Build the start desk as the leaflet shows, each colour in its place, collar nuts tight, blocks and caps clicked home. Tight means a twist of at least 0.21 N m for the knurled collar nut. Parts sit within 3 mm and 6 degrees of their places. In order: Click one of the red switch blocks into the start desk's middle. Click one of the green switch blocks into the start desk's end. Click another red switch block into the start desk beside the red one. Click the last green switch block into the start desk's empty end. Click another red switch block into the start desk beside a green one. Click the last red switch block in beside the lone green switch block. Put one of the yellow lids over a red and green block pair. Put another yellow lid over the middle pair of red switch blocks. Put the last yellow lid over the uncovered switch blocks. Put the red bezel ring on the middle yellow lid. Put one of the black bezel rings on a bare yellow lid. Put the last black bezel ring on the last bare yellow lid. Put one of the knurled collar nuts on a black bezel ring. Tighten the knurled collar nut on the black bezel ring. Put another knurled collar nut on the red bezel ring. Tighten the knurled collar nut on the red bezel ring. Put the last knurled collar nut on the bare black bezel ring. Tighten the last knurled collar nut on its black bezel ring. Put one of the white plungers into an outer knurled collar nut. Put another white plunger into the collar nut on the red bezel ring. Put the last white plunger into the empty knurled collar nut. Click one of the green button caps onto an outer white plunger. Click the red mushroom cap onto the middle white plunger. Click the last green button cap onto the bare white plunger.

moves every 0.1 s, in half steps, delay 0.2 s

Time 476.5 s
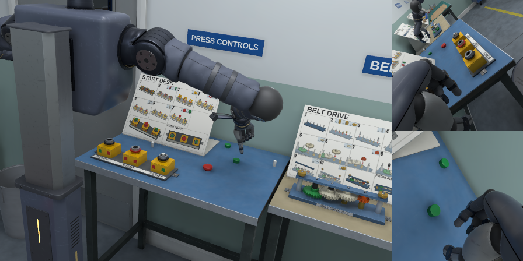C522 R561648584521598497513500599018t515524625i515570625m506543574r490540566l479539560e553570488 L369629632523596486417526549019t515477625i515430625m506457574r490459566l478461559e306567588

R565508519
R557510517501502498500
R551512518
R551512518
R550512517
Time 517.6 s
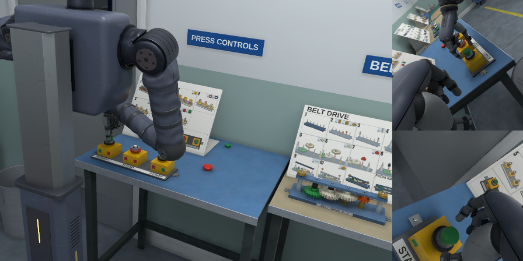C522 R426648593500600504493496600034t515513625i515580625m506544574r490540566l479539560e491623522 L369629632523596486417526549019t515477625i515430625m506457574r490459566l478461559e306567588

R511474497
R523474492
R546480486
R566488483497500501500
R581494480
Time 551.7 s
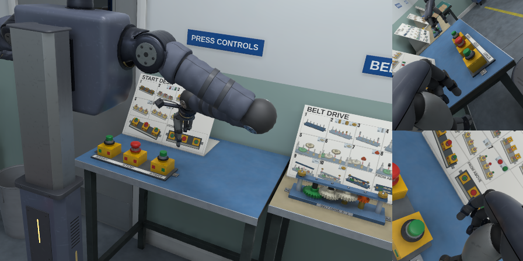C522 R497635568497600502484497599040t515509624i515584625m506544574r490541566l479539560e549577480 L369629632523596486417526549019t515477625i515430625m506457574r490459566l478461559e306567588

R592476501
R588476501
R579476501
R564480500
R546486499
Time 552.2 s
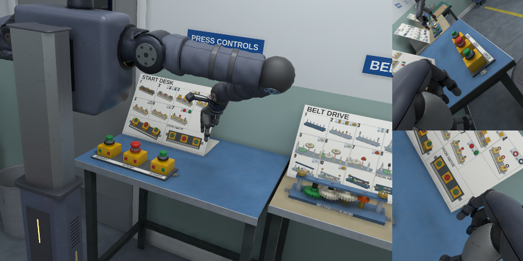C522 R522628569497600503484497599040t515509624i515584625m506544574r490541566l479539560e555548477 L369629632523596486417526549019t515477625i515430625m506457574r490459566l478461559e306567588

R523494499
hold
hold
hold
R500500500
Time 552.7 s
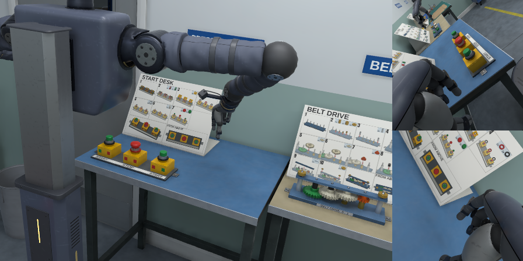C522 R530626569497600503484497599040t515509624i515584625m506544574r490541566l479539560e555539477 L369629632523596486417526549019t515477625i515430625m506457574r490459566l478461559e306567588

hold
hold
hold
hold
hold
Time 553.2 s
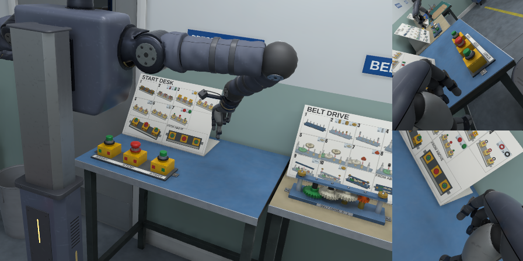C522 R530626569497600502484497599040t515509624i515584625m506544574r490541566l479539560e555539477 L369629632523596486417526549019t515477625i515430625m506457574r490459566l478461559e306567588

hold
hold
hold
hold
hold
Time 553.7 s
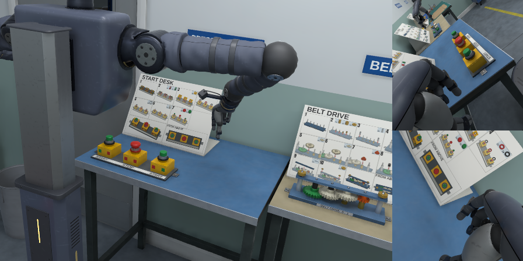C522 R530626569497600502484497599040t515509624i515584625m506544574r490541566l479539560e555539477 L369629632523596486417526549019t515477625i515430625m506457574r490459566l478461559e306567588

done
